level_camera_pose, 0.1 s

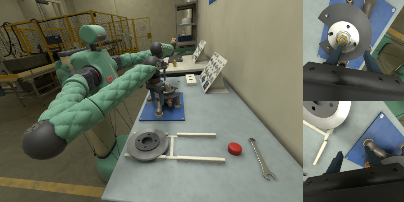R -8 356 690, 4 100 9, -64 -4 77, 60. L 22 320 955, 0 100 -9, -100 0 -4, 60. Base. Camera 535, -6 45 89, 99 12 0
R498589423504600509436496577060 L505580489500600491400500496060 B500500500

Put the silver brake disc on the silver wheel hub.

R495590413504599510426496567060 L502580480500599489400500496060
